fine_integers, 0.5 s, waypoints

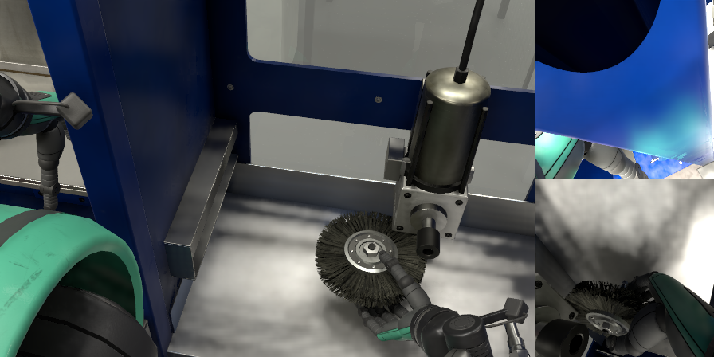R 525 -428 92, 81 58 0, 0 0 -100, 65, tips 15 7 124, 21 87 125, 4 87 125, -12 87 122, -28 85 109. L 431 -15 336, 0 0 -100, -100 0 0, 96, tips 15 12 123, 21 -106 124, 4 -106 125, -13 -107 122, -28 -104 102. Camera -49 -363 850, 70 14 -70, 20 -98 0
52517,-42772,9184,-14418,7385,-7418,6530,1523,701,12433,2086,8713,12548,413,8749,12525,-1233,8737,12159,-2762,8527,10909,43054,-1545,33593,-22212,22215,10,9600,1505,1199,12309,2111,-10566,12424,400,-10619,12530,-1255,-10691,12154,-2815,-10436,10223

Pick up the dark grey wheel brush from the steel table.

53191,-42322,8821,-14419,7386,-7420,4855,1523,1507,12433,2082,7782,12548,417,7769,12529,-1230,7754,12160,-2769,7463,10907,43043,-1533,33596,-22212,22216,8,9600,1505,1199,12309,2111,-10566,12424,401,-10619,12530,-1255,-10691,12154,-2815,-10436,10223
